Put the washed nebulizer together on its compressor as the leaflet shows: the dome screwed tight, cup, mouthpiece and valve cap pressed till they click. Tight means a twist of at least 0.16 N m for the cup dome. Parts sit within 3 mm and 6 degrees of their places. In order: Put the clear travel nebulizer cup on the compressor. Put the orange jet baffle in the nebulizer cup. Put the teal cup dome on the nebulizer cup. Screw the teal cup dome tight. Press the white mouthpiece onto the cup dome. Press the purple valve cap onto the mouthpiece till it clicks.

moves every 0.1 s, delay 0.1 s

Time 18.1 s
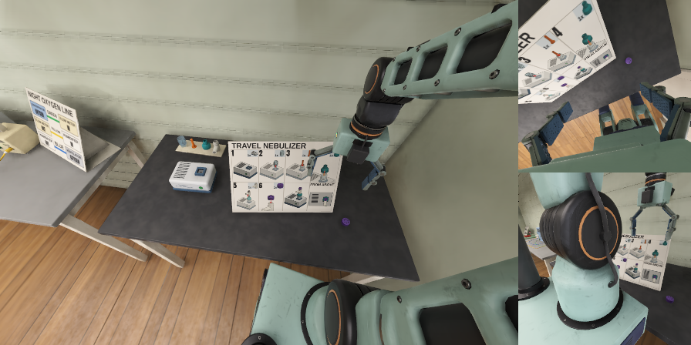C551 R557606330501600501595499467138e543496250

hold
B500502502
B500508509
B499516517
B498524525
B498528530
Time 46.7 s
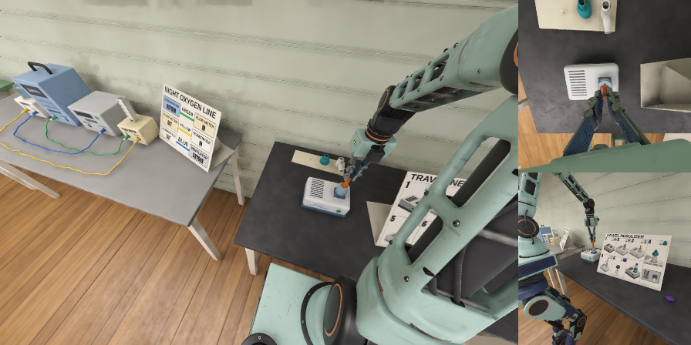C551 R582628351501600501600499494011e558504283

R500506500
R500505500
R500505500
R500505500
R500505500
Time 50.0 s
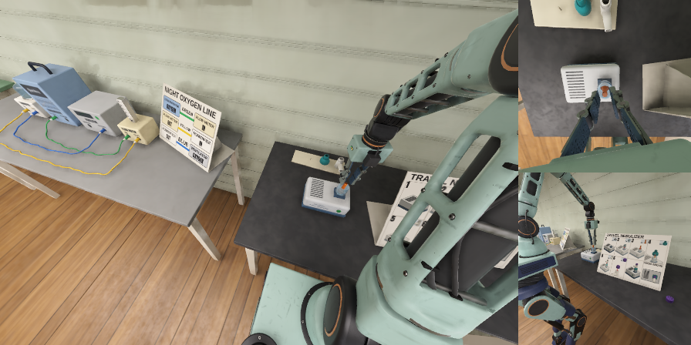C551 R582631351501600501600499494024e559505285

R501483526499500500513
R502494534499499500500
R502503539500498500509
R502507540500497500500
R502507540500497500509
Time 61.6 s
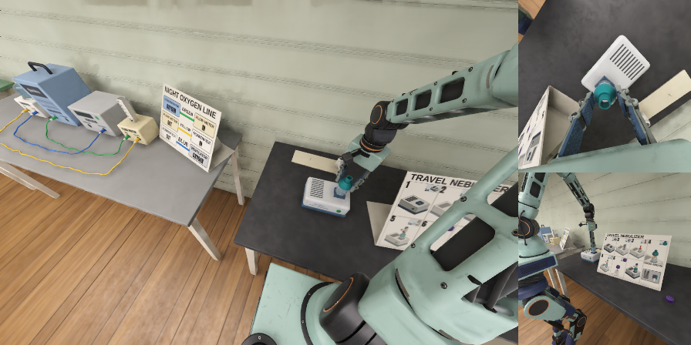C551 R581636346499600500435500576046e573508281

R500505500
R500505500
R500505500
R500500500
hold
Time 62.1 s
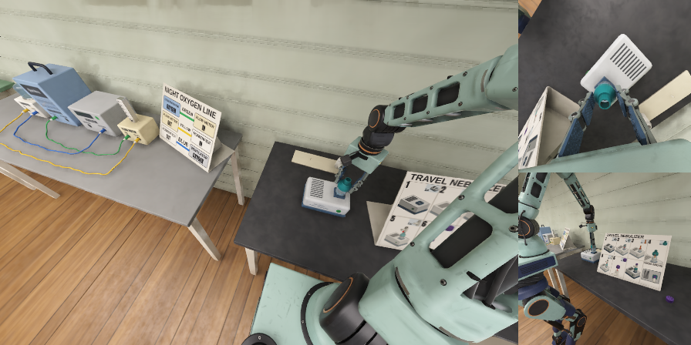C551 R582638347499600500435500576046e574508283

hold
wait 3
R500500500500501500500
R500501500500504500500
R500502500500508500500
R500502500500513500500
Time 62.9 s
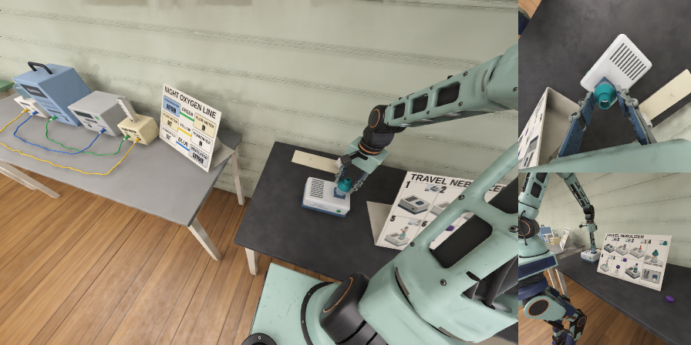C551 R581638347499600500438500578046e574508282

R500503500500517500500
R499502500500519500500
R500502500500520500500
R500502500500519500500
R500502500500519500500
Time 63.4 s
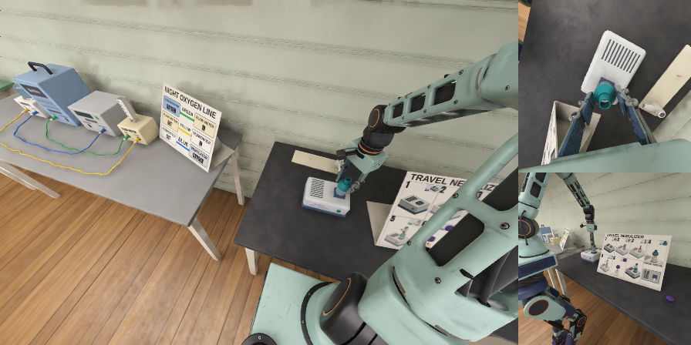C551 R581638347499600500463500593046e572508283

R500502500500519500500
R500503500500520500500
R500502500500520500500
R500502500500519500500
R500502500500519500500
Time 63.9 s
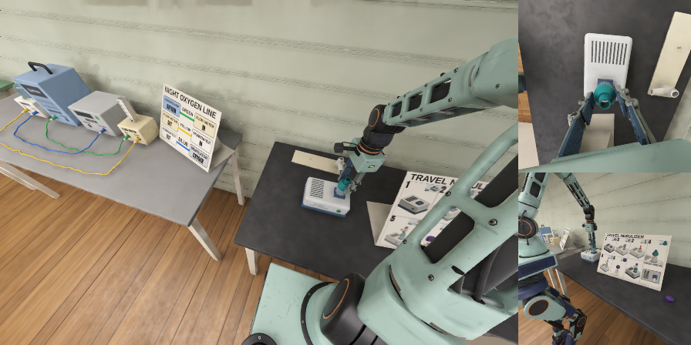C551 R581638347499600501502499600046e569507284

R500503500500520500500
R500503500500520500500
R500502500500519500500
R500502500500519500500
R500502500500520500500
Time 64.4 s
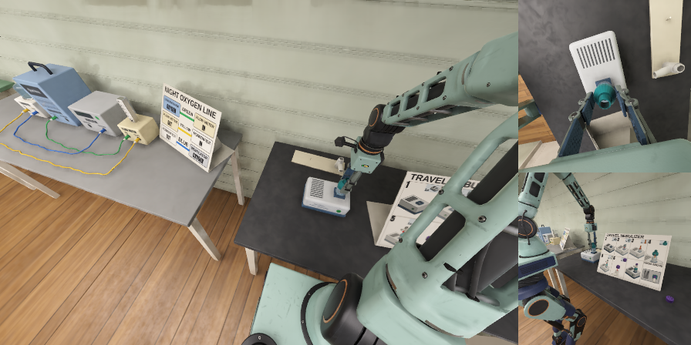C551 R580638348499600501533499594046e567507285

R500502500500520500500
R500503499500519500500
R500502499500519500500
R500502499500519500500
R500502499500519500500
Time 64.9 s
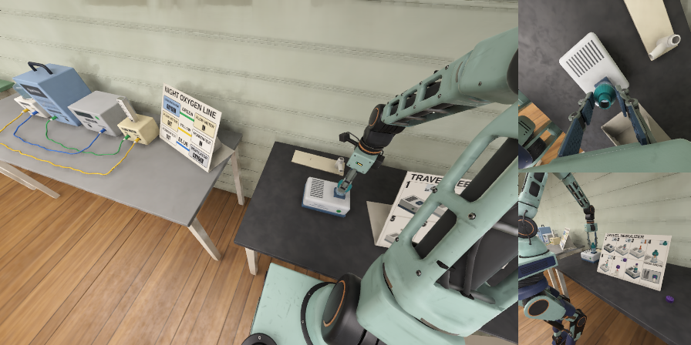C551 R580638349500600501565499576046e565507286

R500503499500520500500
R500503499500520500500
R500502499500519499500
R500502499500519499500
R500502499500520500500
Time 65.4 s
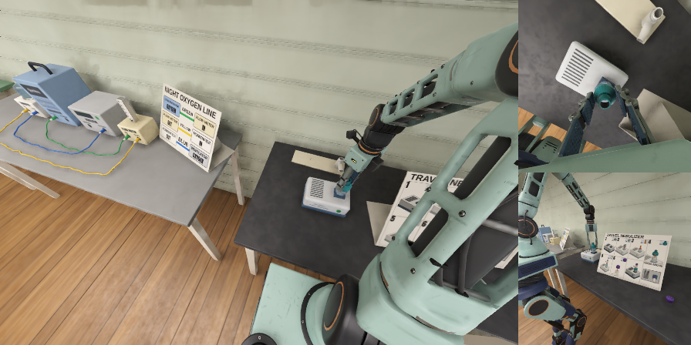C551 R581638349500600501588499548046e563507287

R500503499500520500500
R499503499500519499500
R499502499500519500500
R499502499500519500500
R499503499500519500500
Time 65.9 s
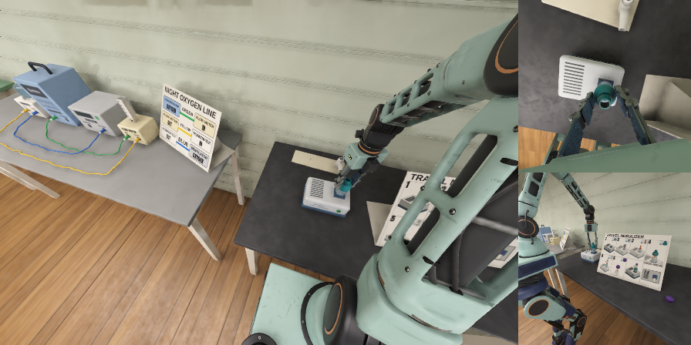C551 R581639350501600502599499514046e561506287

R499503499500520500500
R499502499499520500500
R499503499499519500500
R499503499500519500500
R499503499500520500500
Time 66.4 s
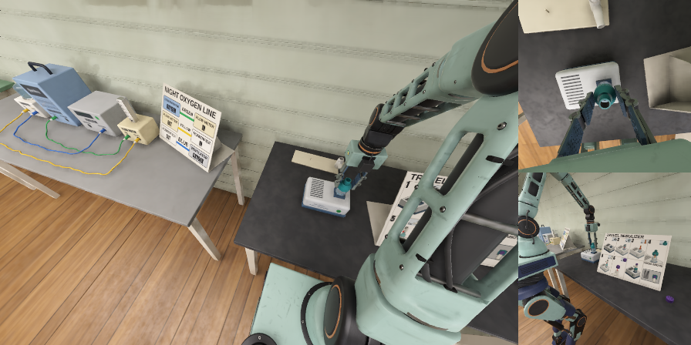C551 R582639350501600501597499475046e558506289

R499502499499520500500
R499502499499519500500
R499503499500519500500
R499503499500519500500
R499503499500520500500
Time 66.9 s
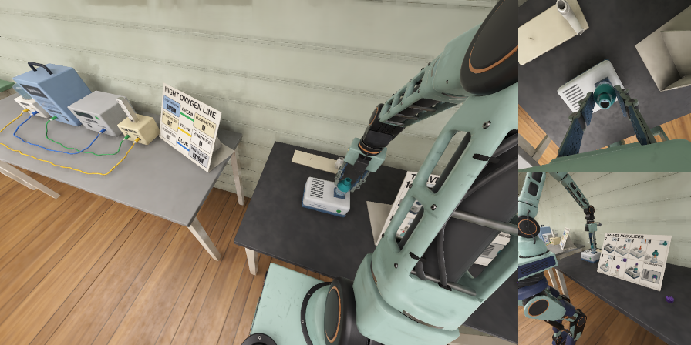C551 R582639350502600501583499445046e556506289

R499503499500520500500
R499502499500519500500
R499503499499519501500
R499503499500519501500
R499502499500518500500
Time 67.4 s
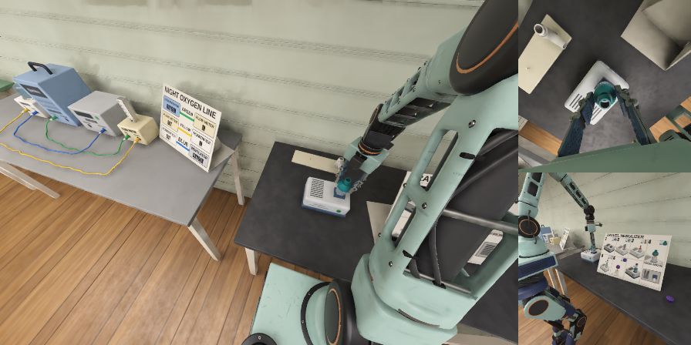C551 R583639350502600500555499417046e554507290

R499502499500511500500
R499502499500504500500
hold
hold
hold
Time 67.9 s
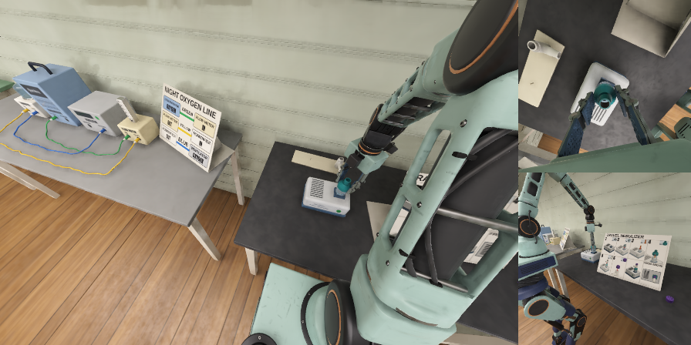C551 R583639350502600500543499410046e553507290

R499503499500503501500
R499503499500507501500
R499503499499510500500
R498503499499512500500
R499504499500513501500
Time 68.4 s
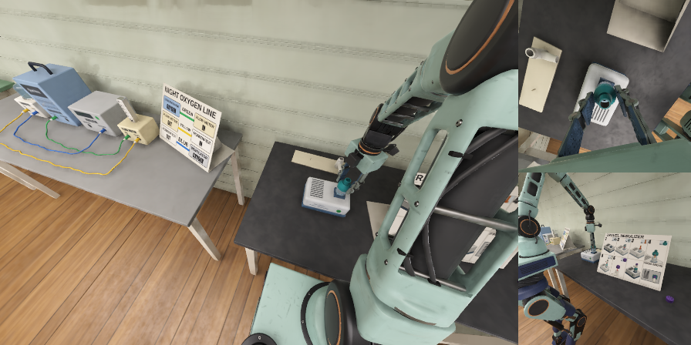C551 R584639350502600500533499406046e553507291

R499504499500514501500
R499503499500514500500
R498503500500513500500
R499503500500513501500
R499504500500513501500
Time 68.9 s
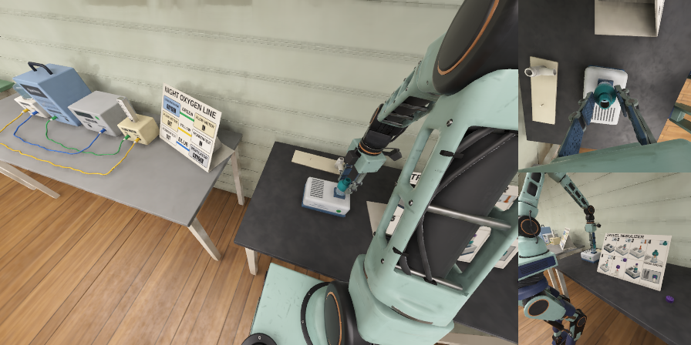C551 R584639349502600500509500400046e551507291

R498503500500514500500
R498503500500513500500
R499503500500513501500
R499504500500513501500
R498503500500514500500
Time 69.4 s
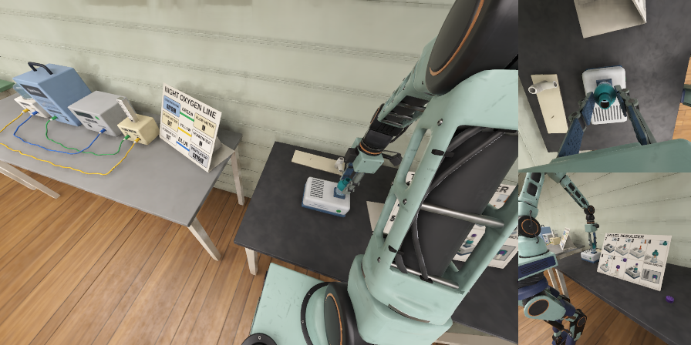C551 R584639349501600499484500401046e550507292

R498503500500514500500
R498504500500513500500
R498504500499513500500
R499503500500513500500
R499503500500513500500
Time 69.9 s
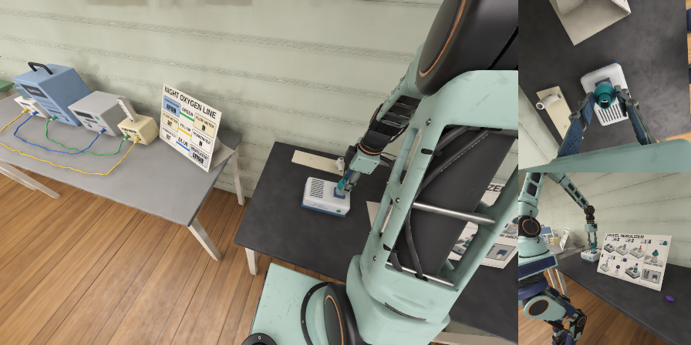C551 R584639349501600499460499409046e548507293

R498504500500513500500
R498504500500514500500
R499503500500514501500
R499503500500513501500
R498503500500513500500
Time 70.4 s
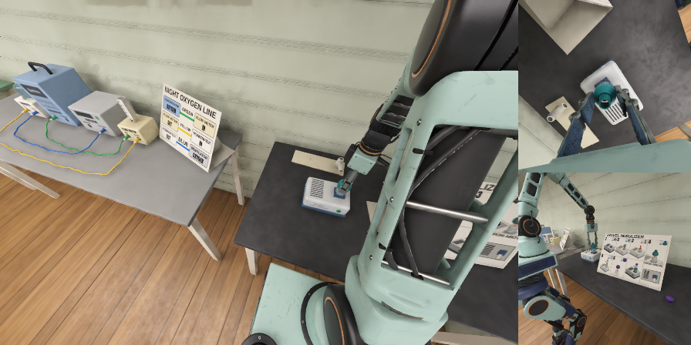C551 R584639348500600499436499423046e547508294

R498504500500513500500
R499503500499514500500
R499503500499514500500
R499503500500513500500
R499504500500513500500
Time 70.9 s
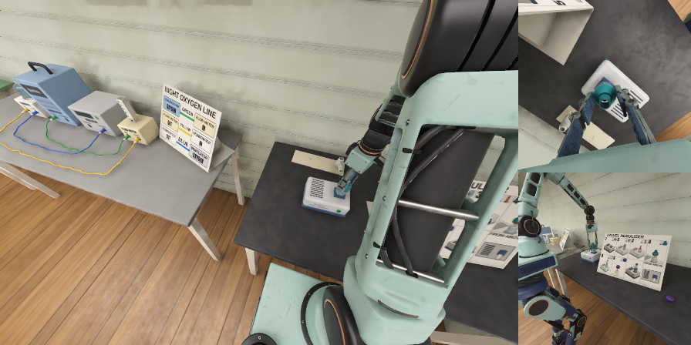C551 R584639348500600499419500441046e545508294

R499503500500513500500
R499503500500513500500
R499503500500514500500
R499504500500514500500
R499504500500513500500
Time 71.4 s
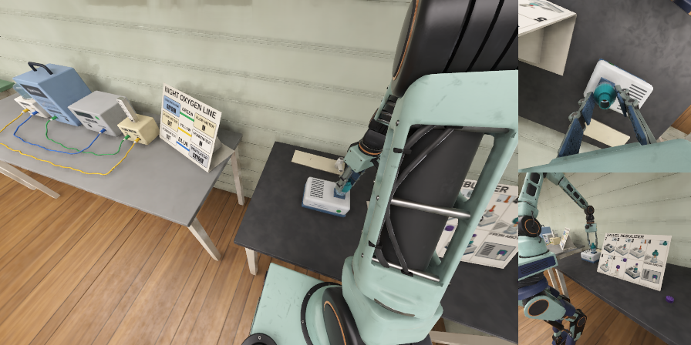C551 R584639347500600499407500463046e543509295

R499503500500513500500
R499503500500513500500
R499503500500514500500
R499503500500514500500
R499504500500513500500
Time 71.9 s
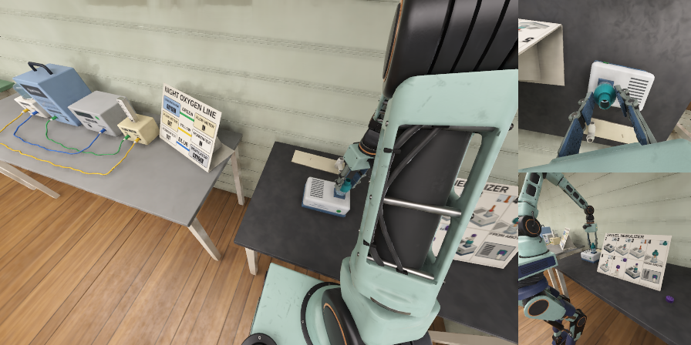C551 R583639347500600499401500485046e541509296

R499503500500513500500
R499503500500513500500
R499503500500513500500
R499504500500514500500
R499503500500514500500
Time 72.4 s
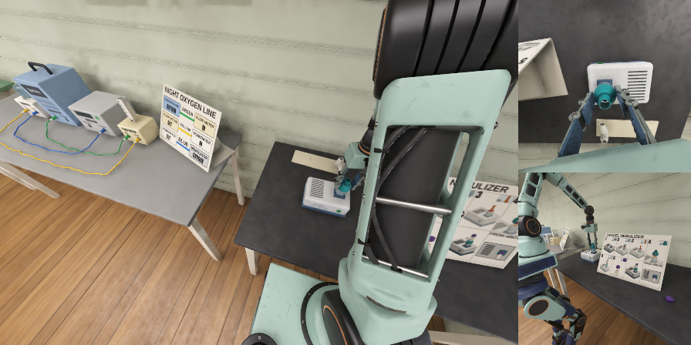C551 R583639347500600499401500512046e539510297

R499503500500513500500
R499503500499513501500
R499504500499513501500
R499504500500508500500
hold
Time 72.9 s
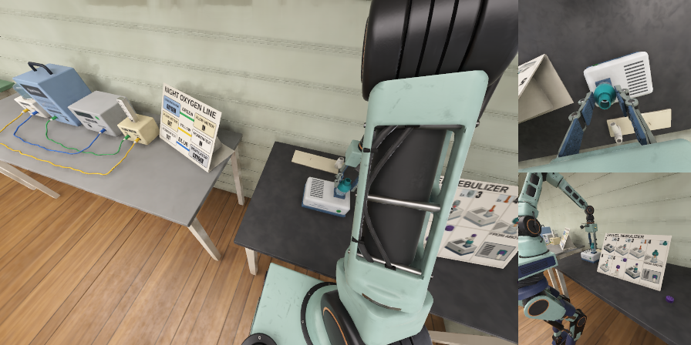C551 R583639347499600499406500533046e537511298

hold
R499502501
R500501501500500500516
hold
hold
hold
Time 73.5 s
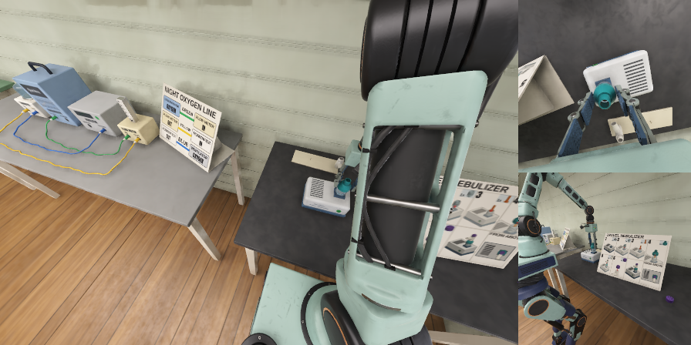C551 R583639347499600499406500534053e537511298

R499500500500498500500
R499500500500492500500
R500500500500483500500
R500500500500472500500
R500500500500464500500
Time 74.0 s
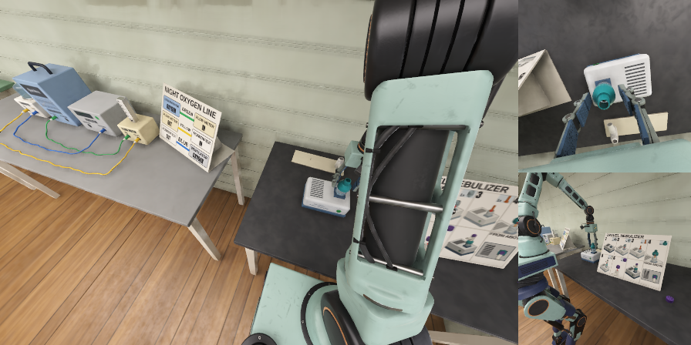C551 R583639347499600499401500515062e539510297

R500500500500456500500
R501500500500450500500
R501500500500448500500
R500500500500447500500
R500500500499447500500
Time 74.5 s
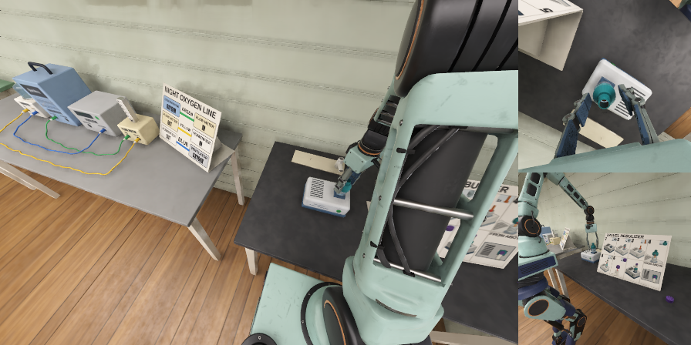C551 R584639348500600499419500441062e544508294

R500500500500448500500
R500500500500447501500
R500500499500447501500
R500500500500447500500
R500500500500447500500
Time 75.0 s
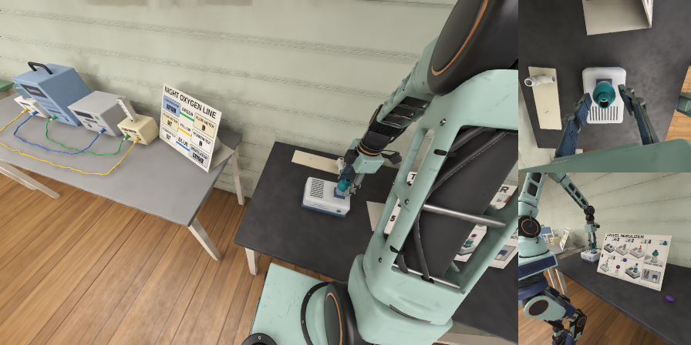C551 R583639349501600500517499401062e552507291

R500500500500448500500
R500500500500448500500
R500500500500447500500
R500500500500448500500
R500500500500448500500
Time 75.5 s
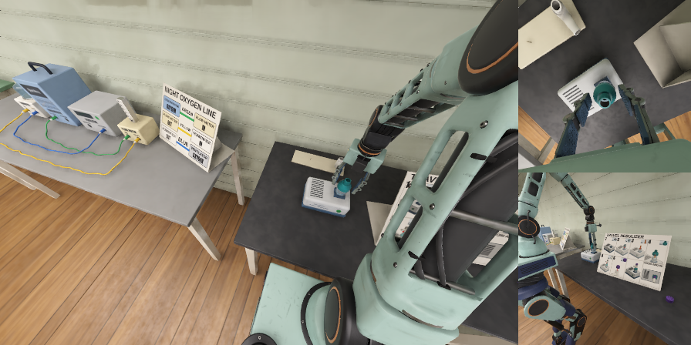C551 R582639350501600501592499461062e558507289

R500500500500447500500
R500500500500447500500
R500501500499448500500
R500501500499450500500
R500500501500454501500
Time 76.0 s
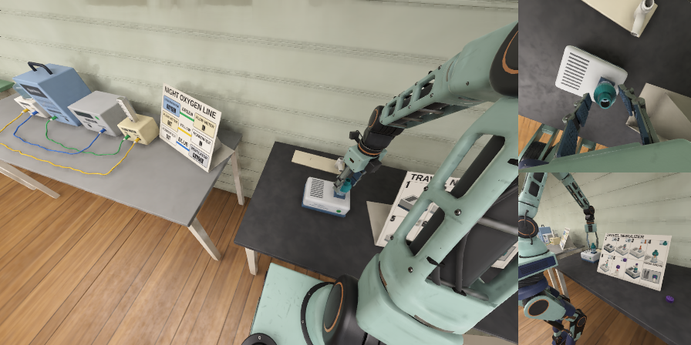C551 R581640349500600501588499547062e563507287

R500499500500462501500
R500500500500470500500
R499501500500479500500
R500500500500486500500
R500500499500493500500
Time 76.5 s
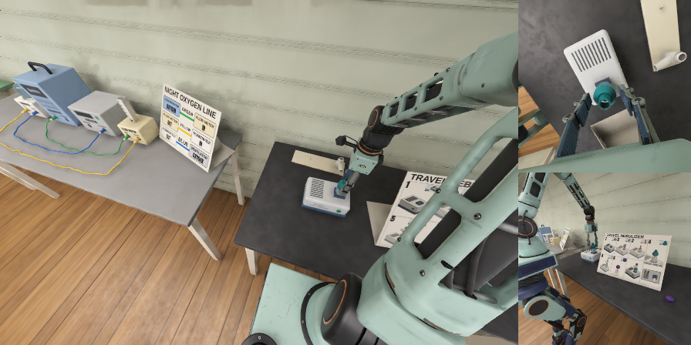C551 R580640348499600500538500592062e567507286

R500500500
hold
hold
R500500500500500500460
R500500501500500500460
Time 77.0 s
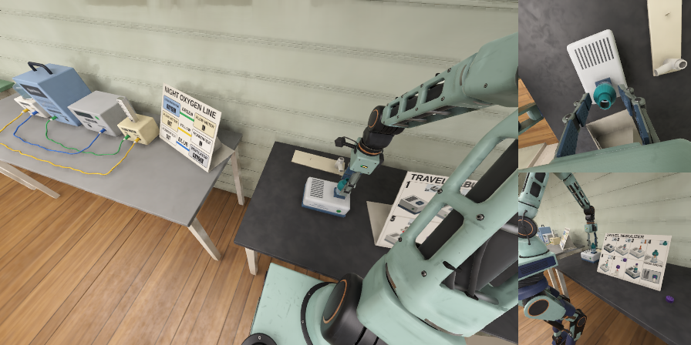C551 R580639348499600500535500594062e567507286

R500500501500500500460
R500500500500500500460
R500500500500500500490
R500500500500500500490
R500500500500500500490
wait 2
R500501500500501500500
R500503500500504500500
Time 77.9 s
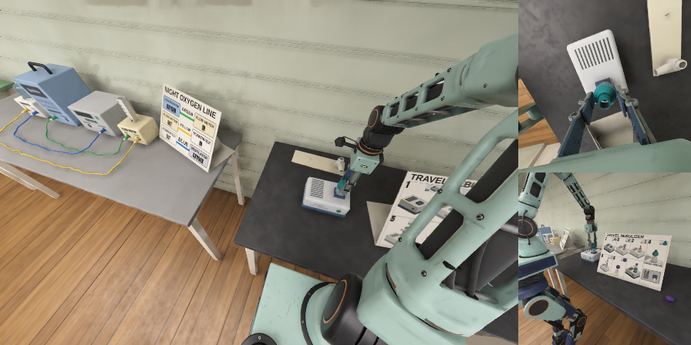C551 R580639348499600500535500594046e567507286

R500504500500507500500
R500505500500510500500
R500505500500512500500
R500505500500512500500
R500504500500511500500
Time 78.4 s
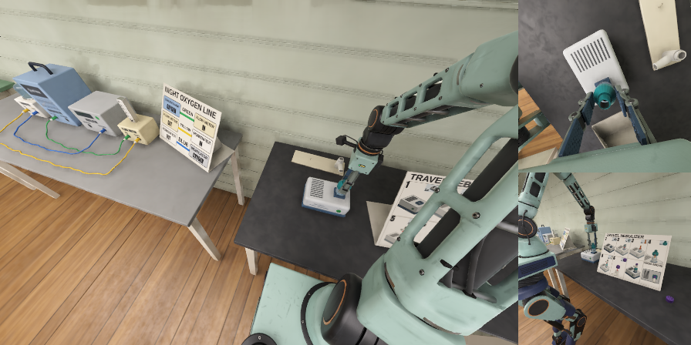C551 R581640348499600501549500587046e567507287

R500504500500511500500
R500504500500512500500
R500504500500512500500
R500504500500511500500
R500504500500511500500
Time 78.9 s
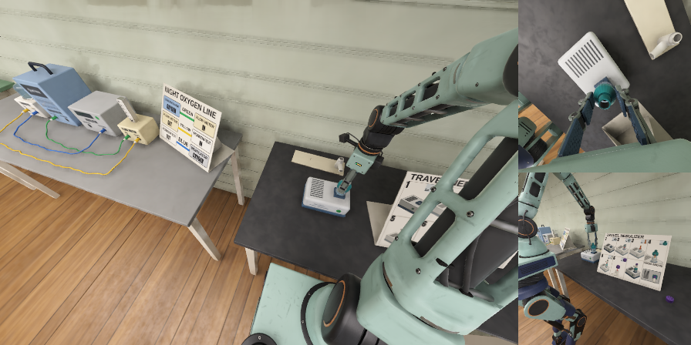C551 R581639349499600501566500575046e565507287

R500504500500512500500
R500504500500512500500
R500504500500512500500
R500504500500511500500
R500504500500511500500
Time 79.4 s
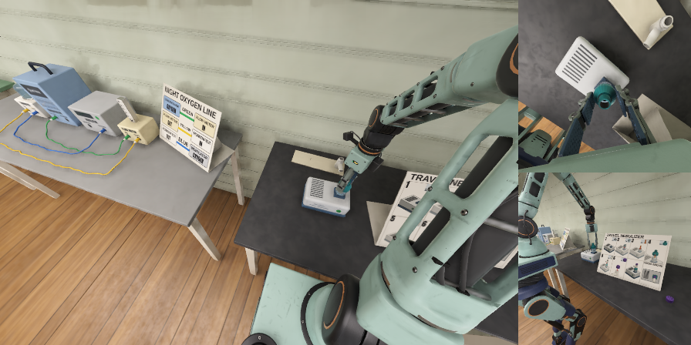C551 R581640349500600501581500559046e564507288

R500504500500512500500
R500504500500512500500
R500504500500511500500
R500504500500511500500
R500504500500512500500
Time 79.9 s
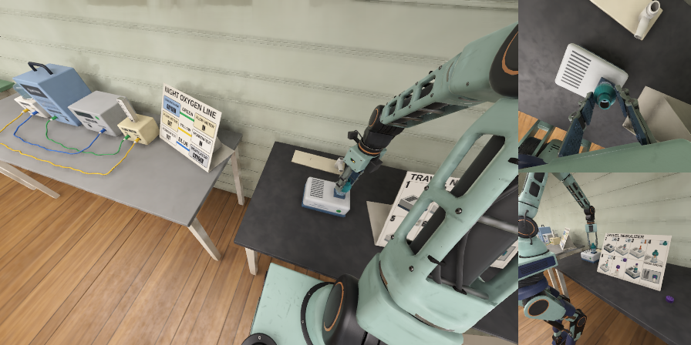C551 R581640349500600501590500543046e563507288

R500504500500512500500
R499504500500512500500
R499504500500512500500
R499504500500511500500
R499504500500511500500
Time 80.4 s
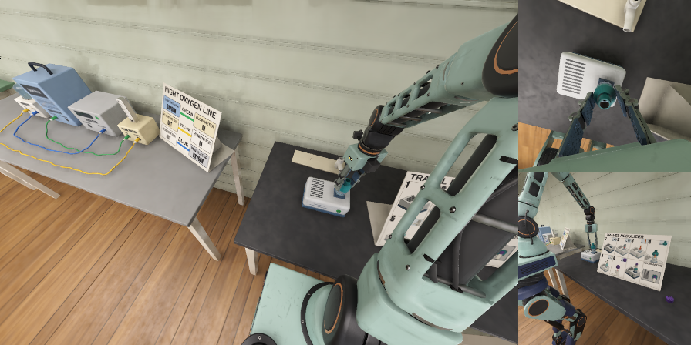C551 R581640350500600501597500523046e562507288

R499504500500511500500
R499504500500512500500
R499504500500512500500
R499504500500511500500
R499504500500511500500
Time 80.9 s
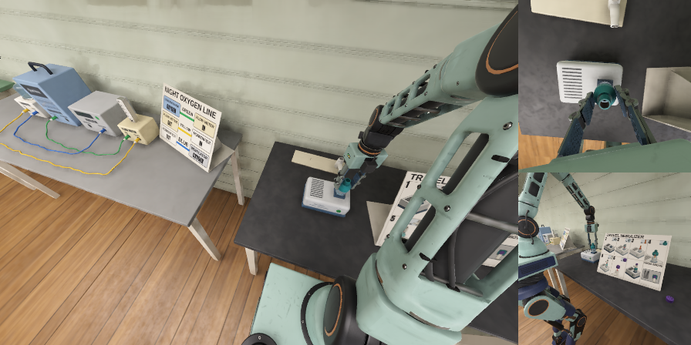C551 R581640350500600501600500500046e560507289

R499504500500512500500
R499504500500512500500
R499504500500511500500
R499505500500511500500
R499504500500512500500
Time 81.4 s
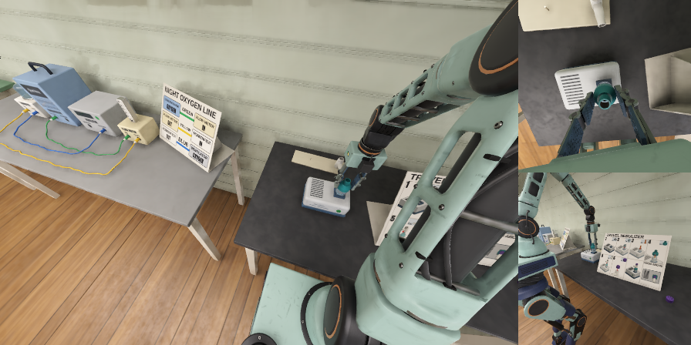C551 R582640350501600501598500481046e559507289

R499504500500512500500
R499504500500511500500
R499504500500511500500
R499504500500512500500
R499504500500512500500
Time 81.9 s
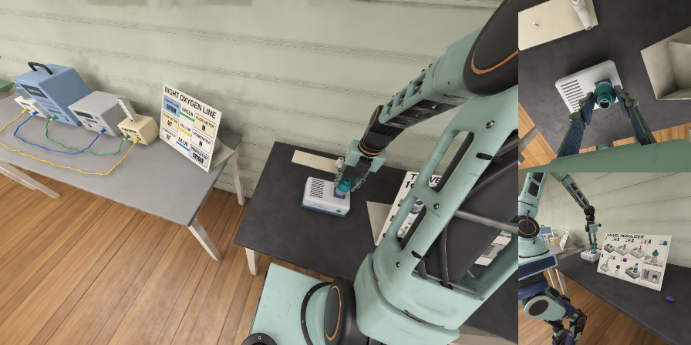C551 R582640350501600501591500459046e558507290

R499505500500512500500
R499504500500511500500
R499504500499511500500
R499504500499511500500
R499504500500512500500
